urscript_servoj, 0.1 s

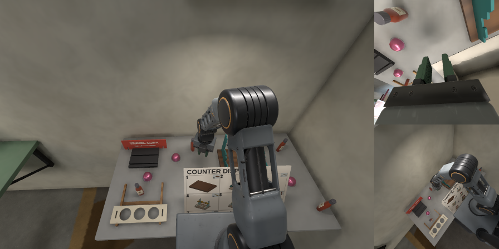R joints -9 36 113 0 31 30, 471 67 931, -1 0 -100, -36 -93 0, 26. Torso joints 592. Base. Camera 20 164 1620, 68 -2 -73, -3 -100 0
servoj([-0.1609, 0.6280, 1.9718, 0.0030, 0.5495, 0.5255])
rq_move(186)
set_torso([0.592])
set_base([0.000, 0.000, 0.0000])

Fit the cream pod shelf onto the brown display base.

servoj([-0.2869, 0.6120, 1.9806, 0.0218, 0.5528, 0.8013])
rq_move(77)
set_base([0.000, 0.000, -0.0005])
